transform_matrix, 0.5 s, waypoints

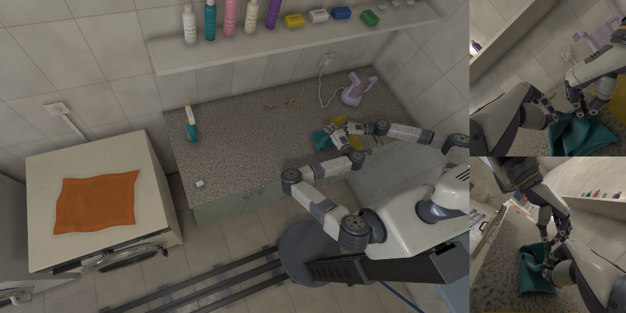R 531 -142 58, 21 52 -83, 31 77 56, 0, tips 14 41 124, 21 50 126, 2 47 125, -13 47 121, -28 49 110. L 535 -80 103, 56 -3 -83, -82 4 -56, 22, tips 25 -35 126, 21 -51 123, 4 -93 126, -12 -94 122, -28 -95 107. Base. Camera 123 729 1196, 37 -23 -90, -34 -94 10
right matrix: -0.929 0.309 0.206 0.531 0.371 0.772 0.517 -0.142 0.001 0.556 -0.831 0.058; gripper: 0.000; thumb: 0.014 0.041 0.124; index: 0.021 0.050 0.126; middle: 0.002 0.047 0.125; ring: -0.013 0.047 0.121; little: -0.028 0.049 0.110
left matrix: -0.054 -0.825 0.563 0.535 -0.999 0.043 -0.032 -0.080 0.002 -0.564 -0.826 0.103; gripper: 0.022; thumb: 0.025 -0.035 0.126; index: 0.021 -0.051 0.123; middle: 0.004 -0.093 0.126; ring: -0.012 -0.094 0.122; little: -0.028 -0.095 0.107
base: 0.000 0.000 0.000

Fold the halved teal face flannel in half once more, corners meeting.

right matrix: -0.929 0.308 0.205 0.522 0.370 0.772 0.517 -0.116 0.000 0.556 -0.831 0.077; thumb: 0.019 0.071 0.108; index: 0.019 0.032 0.117; middle: 0.005 0.037 0.120
left matrix: -0.053 -0.825 0.563 0.535 -0.999 0.043 -0.032 -0.054 0.002 -0.564 -0.826 0.110; gripper: 0.007; thumb: 0.025 -0.038 0.125; index: 0.020 -0.047 0.122
